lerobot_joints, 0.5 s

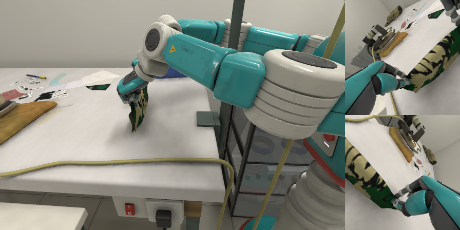R joints 113 29 -94 56 82 -60 30, 541 -147 864, 4 5 -100, 100 3 5, 0, tips 10 20 81, 12 29 81, 4 30 43, -6 28 38, -14 28 34. L joints 110 9 -88 55 71 -64 54, 525 -5 865, 5 -19 -98, -100 0 -5, 0, tips 10 -29 83, 11 -38 83, 4 -29 43, -6 -28 38, -14 -27 35. Torso joints 183. Camera 398 357 1058, 9 -85 -52, -100 -9 -3
{"right_j1.pos": 112.7, "right_j2.pos": 29.3, "right_j3.pos": -94.2, "right_j4.pos": 56.4, "right_j5.pos": 81.9, "right_j6.pos": -60.1, "right_j7.pos": 29.6, "right_grip.pos": 0, "right_thumb_x.pos": 10.1, "right_thumb_y.pos": 20.2, "right_thumb_z.pos": 81.2, "right_index_x.pos": 11.8, "right_index_y.pos": 29.0, "right_index_z.pos": 81.1, "right_middle_x.pos": 4.1, "right_middle_y.pos": 29.8, "right_middle_z.pos": 42.5, "right_ring_x.pos": -6.2, "right_ring_y.pos": 27.8, "right_ring_z.pos": 37.8, "right_little_x.pos": -14.3, "right_little_y.pos": 27.6, "right_little_z.pos": 34.2, "left_j1.pos": 109.6, "left_j2.pos": 9.2, "left_j3.pos": -87.6, "left_j4.pos": 55.3, "left_j5.pos": 71.4, "left_j6.pos": -63.9, "left_j7.pos": 54.1, "left_grip.pos": 0, "left_thumb_x.pos": 10.4, "left_thumb_y.pos": -29.4, "left_thumb_z.pos": 82.6, "left_index_x.pos": 10.7, "left_index_y.pos": -38.3, "left_index_z.pos": 83.2, "left_middle_x.pos": 4.0, "left_middle_y.pos": -29.2, "left_middle_z.pos": 42.8, "left_ring_x.pos": -6.3, "left_ring_y.pos": -27.8, "left_ring_z.pos": 37.7, "left_little_x.pos": -14.3, "left_little_y.pos": -27.2, "left_little_z.pos": 34.5, "t1.pos": 182.6}

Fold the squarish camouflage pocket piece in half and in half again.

{"right_j1.pos": 113.7, "right_j2.pos": 42.3, "right_j3.pos": -103.6, "right_j4.pos": 88.2, "right_j5.pos": 55.9, "right_j6.pos": -52.7, "right_j7.pos": 65.0, "right_grip.pos": 0, "right_thumb_x.pos": 10.7, "right_thumb_y.pos": 26.7, "right_thumb_z.pos": 79.8, "right_index_x.pos": 12.7, "right_index_y.pos": 23.8, "right_index_z.pos": 78.6, "right_middle_x.pos": 4.1, "right_middle_y.pos": 29.8, "right_middle_z.pos": 42.5, "right_ring_x.pos": -6.2, "right_ring_y.pos": 27.9, "right_ring_z.pos": 37.7, "right_little_x.pos": -14.1, "right_little_y.pos": 27.6, "right_little_z.pos": 34.1, "left_j1.pos": 106.8, "left_j2.pos": 20.2, "left_j3.pos": -94.6, "left_j4.pos": 79.6, "left_j5.pos": 52.5, "left_j6.pos": -54.0, "left_j7.pos": 72.5, "left_grip.pos": 0, "left_thumb_x.pos": 11.1, "left_thumb_y.pos": -41.8, "left_thumb_z.pos": 77.8, "left_index_x.pos": 12.3, "left_index_y.pos": -27.8, "left_index_z.pos": 79.3, "left_middle_x.pos": 3.9, "left_middle_y.pos": -29.1, "left_middle_z.pos": 42.7, "left_ring_x.pos": -6.3, "left_ring_y.pos": -27.9, "left_ring_z.pos": 37.5, "left_little_x.pos": -14.1, "left_little_y.pos": -27.2, "left_little_z.pos": 34.5, "t1.pos": 183.1}
